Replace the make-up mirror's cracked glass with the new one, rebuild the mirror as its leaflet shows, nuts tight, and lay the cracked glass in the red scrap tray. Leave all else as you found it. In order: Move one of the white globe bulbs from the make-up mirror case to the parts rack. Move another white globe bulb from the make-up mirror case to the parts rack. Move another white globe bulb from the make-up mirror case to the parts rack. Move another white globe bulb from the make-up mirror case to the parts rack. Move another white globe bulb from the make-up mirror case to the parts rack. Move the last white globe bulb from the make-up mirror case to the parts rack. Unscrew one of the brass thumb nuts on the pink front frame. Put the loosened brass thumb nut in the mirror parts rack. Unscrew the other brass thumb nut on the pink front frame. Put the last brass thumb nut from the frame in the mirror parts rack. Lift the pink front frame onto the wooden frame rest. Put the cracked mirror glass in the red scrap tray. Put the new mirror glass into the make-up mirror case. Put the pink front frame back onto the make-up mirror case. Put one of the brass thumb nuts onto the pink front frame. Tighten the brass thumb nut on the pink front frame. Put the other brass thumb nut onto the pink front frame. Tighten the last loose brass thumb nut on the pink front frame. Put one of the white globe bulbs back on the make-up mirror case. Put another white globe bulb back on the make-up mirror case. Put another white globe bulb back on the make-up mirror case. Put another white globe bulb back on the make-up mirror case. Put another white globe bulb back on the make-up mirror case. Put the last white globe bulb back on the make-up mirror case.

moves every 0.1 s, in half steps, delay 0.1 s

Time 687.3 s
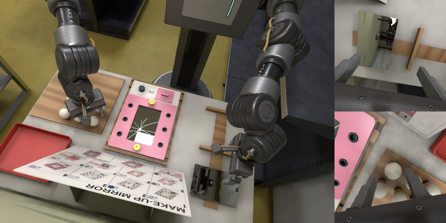C561 R450670336500600499412500452056e436581394 L565658292500600500527500596110e585589355

R577488536500520500500
R579496536502520500500
R584500539502520500500e515494493
R585502541500520500496e523478491
R585502541500518500500
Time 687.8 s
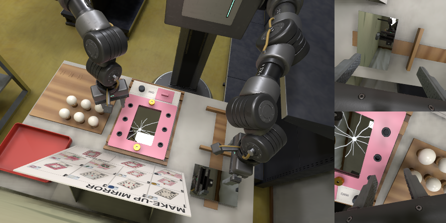C561 R471668347499600499405499469048e438578393 L565658292500600500527500596110e585589355

R587502541502518498500
R584502539502520498500e533498481
R582502538502520500497
R573506535500516500507
R562516530500514498500
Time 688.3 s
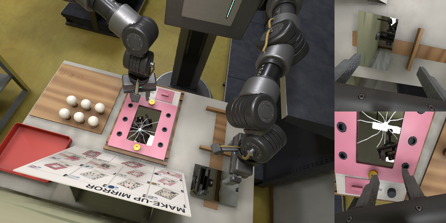C561 R494668357499600500401499486045e448577387 L565658292500600500527500596110e585589355

R539528520500512498500
R519536510502508500500
R507540503
R502534500
R500518500
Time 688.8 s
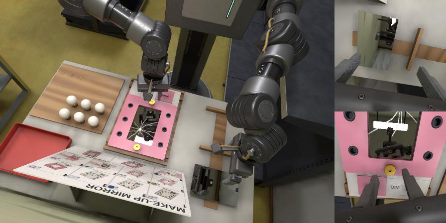C561 R502677361500600500400500494045e451584383 L565658292500600500527500596110e585589355

R500504500
hold
hold
R500506500
R500514500
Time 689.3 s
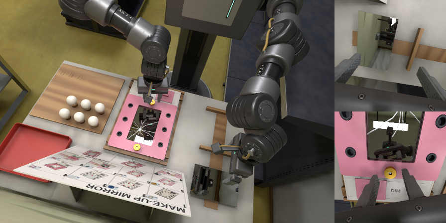C561 R502678361500600500400500494045e451585383 L565658292500600500527501596110e585589355

R500518502e502506498
R500518502
R500518500
R500516500
R500510500
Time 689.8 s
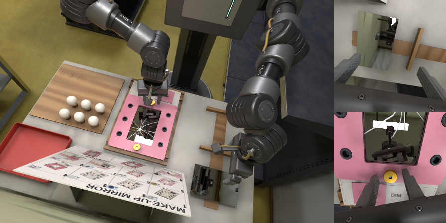C561 R502683361500600500400500494045e451588382 L565658292499600500527501596110e585589355

hold
hold
hold
R500500500498500500460
R500500500498500500460
R500500500500500500460
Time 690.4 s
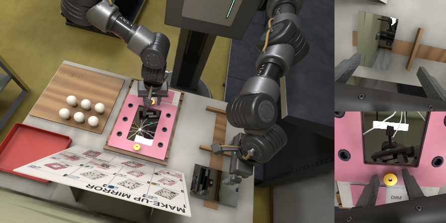C561 R502684361499600499400499494045e451588382 L565658292500600500527500596110e585589355

hold
R500500502500500500469
hold
hold
hold
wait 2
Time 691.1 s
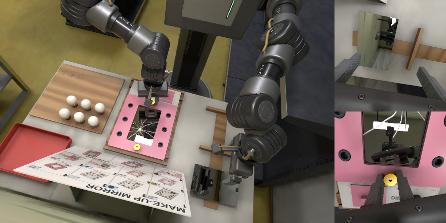C561 R502684361500600499400500494024e451588382 L565658292499600500527500596110e585589355

R500500500500480500500
R500500500500456500500
R500500500500428500500
R500500500500408500500e506484499
R498500500500400500500
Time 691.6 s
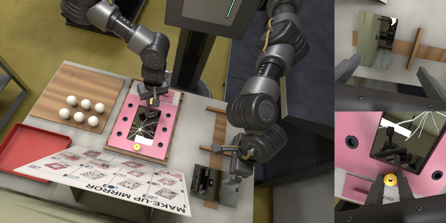C561 R502684361500600499415500447024e452586382 L565658292499600500527500596110e585589355

R498500500500400500500
R498500500500400500500e508484500
R498500498500402500500
R498500498500400500500
R498500498500400500500
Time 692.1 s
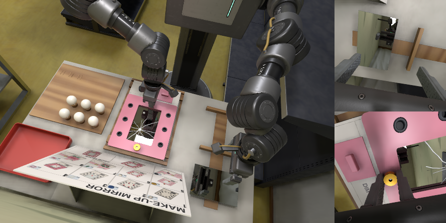C561 R502684361501600500493500400024e454583382 L565658292499600500527501596110e585589355

R498500498500400500500e511484502
R497500497500398500500
R497500497498400500500
R497500495498402500500
R497500495498400500500e512482499
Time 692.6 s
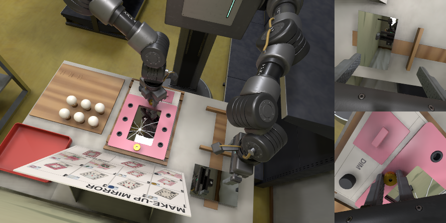C561 R502684361501600501577500436024e455580382 L565658292499600500527501596110e585589355

R499500494498400500500
R499500494498400500500
R501498494498400500500e498504500
R501498494498400498500
R501498494498398498500
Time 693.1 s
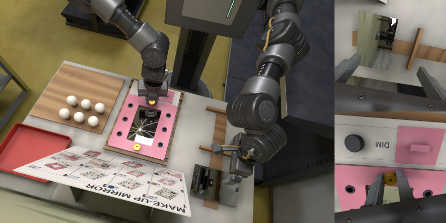C561 R501684362500600501597500525024e457578382 L565658292500600500527500596110e585589355

R503498493498400498500
R503498495498400498500e496504501
R503498495500398498500
R503498495500400498500
R505500495500398498500
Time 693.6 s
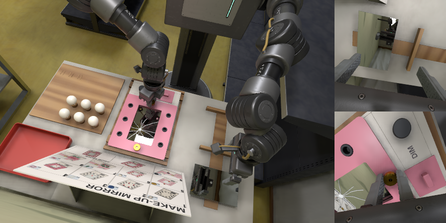C561 R501684361499600501537500593024e457577382 L565658292500600500527501596110e585589355

R505500497500400498500e494508499
R503500497500400498500
R503500497500400498500
R504500499500400500500
R504500499500402500500
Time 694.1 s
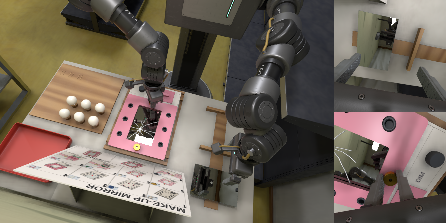C561 R501684361499600500446500584024e458577382 L565658292500600500527501596110e585589355

R502498500500420500500
R502498500500444500500
R502498500500468500500
hold
hold
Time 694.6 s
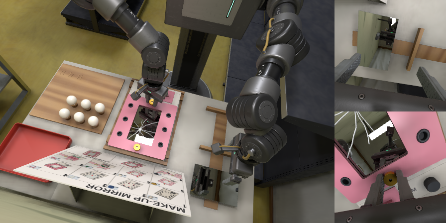C561 R502684361499600500415500552024e459575382 L565658292500600500527500596110e585589355

hold
hold
R502496502
R502494502
hold
R502492502
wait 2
R502492500500500500514
R502492500500500500512
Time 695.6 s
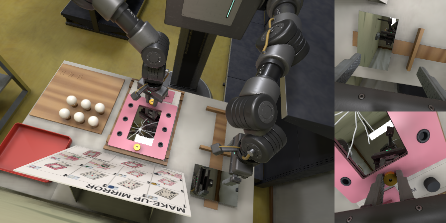C561 R502684361499600500415500552024e459575382 L565658292500600500527500596110e585589355

hold
hold
R498502502
hold
hold
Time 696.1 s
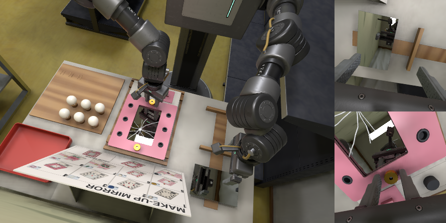C561 R502683361499600500415500552036e459575382 L565658292500600500527500596110e585589355

hold
R500500502500522500500
R500500500500548500500e498502500
R500500500500576500500
R500500500500596500500
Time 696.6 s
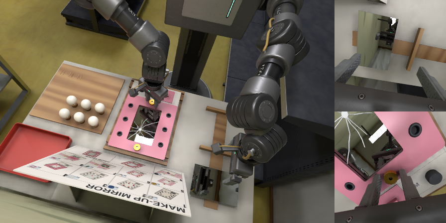C561 R502683361499600500437500577036e458575382 L565658292499600500527500596110e585589355

R498500500500606500500
R500500500500608500500e490512500
R500502500500610500500
R500500500500608500500
R500500502500608500500e490512500
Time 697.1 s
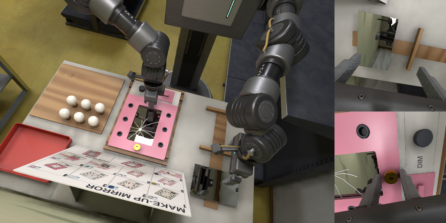C561 R502683361500600501532499595036e455580382 L565658292499600500527501596110e585589355

R500500502498606500500
R500500500498606500500
R502500500500608500500
R500502500502608500500e496510499
R500500500500606500500
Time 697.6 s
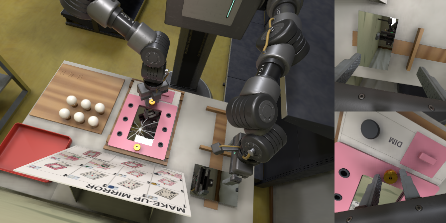C561 R502684361500600500597499523036e453584382 L565658292500600500527501596110e585589355

R500500500500608500500
R500500500500606500500
R500500500500608500500
R502500500500608500500e500510498
R500502500500606500500
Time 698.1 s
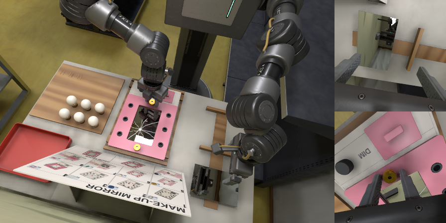C561 R502684361501600500571499430036e451587382 L565658292500600500527500596110e585589355

R500500500500608500500
R500500500500608500500
R500500500500606500500e500510498
R500500502502608500500e502500500
R502500500500608500500e506488501
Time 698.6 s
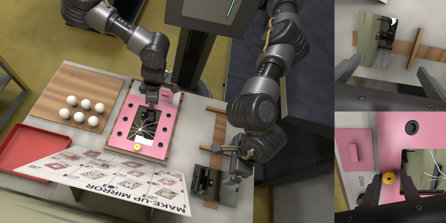C561 R502684361500600500478500402036e450590382 L565658292500600500527500596110e585589355

R500500500500606500500
R500500502500606500500e498504498
R500500500500608500500
R500502500500604500500
R500502500502586500500
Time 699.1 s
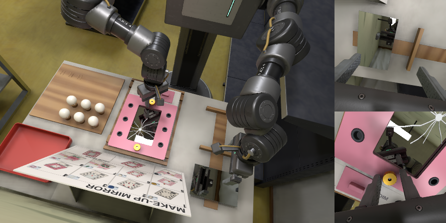C561 R502684361500600499406500466036e450592382 L565658292500600500527501596110e585589355

R500500500502562500500
R500500500500532500500
hold
hold
R500500500500500500464
hold
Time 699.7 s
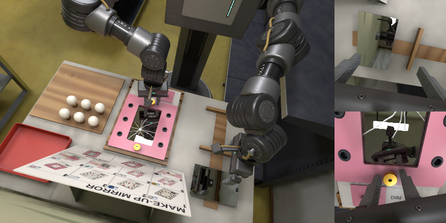C561 R502684361500600500400500494036e450593382 L565658292499600500527501596110e585589355

hold
hold
hold
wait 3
R500498500500478500500e502490502
R500498500500452500500
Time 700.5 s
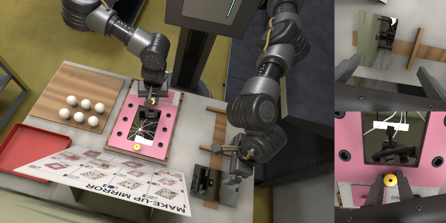C561 R502684361500600500400500492024e450592382 L565658292499600500527500596110e585589355

R500498500500424500500
R498498500500402500500
R498498500500394500500e504482501
R498498500500392500500
R498498500500392500500
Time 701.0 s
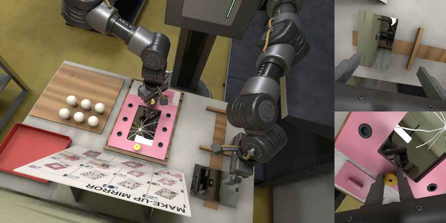C561 R502684361500600500437500422024e451589382 L565658292499600500527501596110e585589355

R496498499500392500500e504482501
R496496499500392500500
R495496497500392500500
R495496497498392500500
R495496495498394500500e508478500
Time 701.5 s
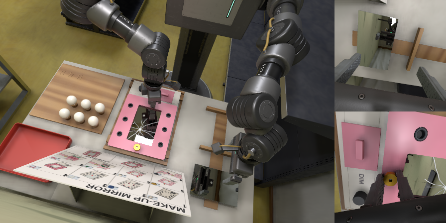C561 R502684361501600501533500406024e452586382 L565658292499600500527501596110e585589355

R497496495498392500500
R496496493498392500500
R496496493498394500500
R496496493498392500500e509480504
R498496492498392498500
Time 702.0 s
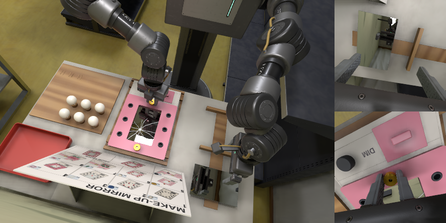C561 R502684362500600501598500478024e454582382 L565658292499600500527501596110e585589355

R498496492498392498500
R500496492498392498500e508480500
R500496492498392498500
R501496494498394498500
R503496493498394498500e509482504
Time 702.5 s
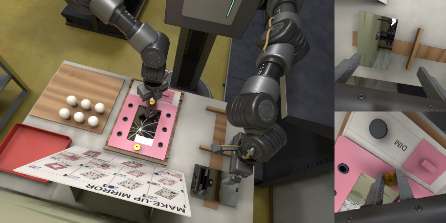C561 R501684361499600501570500571024e457578382 L565658292500600500527501596110e585589355

R503496493500392498500e498496502
R503496495500392498500
R503496495500392498500
R503496497500390498500
R503496497500392498500e494502501
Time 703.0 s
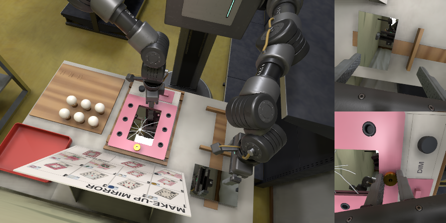C561 R501684361499600500477499597024e458576382 L565658292500600500527500596110e585589355

R503496497500396498500
R502494498500414498500
R502494500500440500500
R502494500500468500500
R502494500500490500500
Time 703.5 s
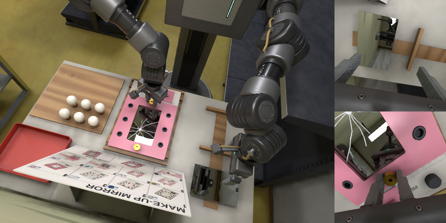C561 R502684361500600500416499554024e458576382 L565658292500600500527500596110e585589355

hold
hold
R502494500500500500514
R500494500500500500512
hold
